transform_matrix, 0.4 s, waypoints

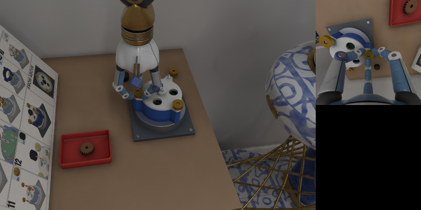R 519 -44 95, -1 0 -100, 79 -61 0, 19, tips 0 -17 146, 15 9 146, -15 8 146. Base. Camera 568 404 565, -14 -64 -75, -99 16 5
matrix: 0.614 0.789 -0.006 0.519 0.789 -0.614 -0.001 -0.044 -0.005 -0.004 -1.000 0.095; gripper: 0.019; thumb: 0.000 -0.017 0.146; index: 0.015 0.009 0.146; middle: -0.015 0.008 0.146
base: 0.000 0.000 0.000

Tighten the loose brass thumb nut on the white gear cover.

matrix: 0.927 0.375 -0.003 0.520 0.375 -0.927 0.000 -0.044 -0.003 -0.001 -1.000 0.096; gripper: 0.004; thumb: 0.000 -0.002 0.138; index: -0.004 0.000 0.135; middle: 0.004 -0.002 0.135
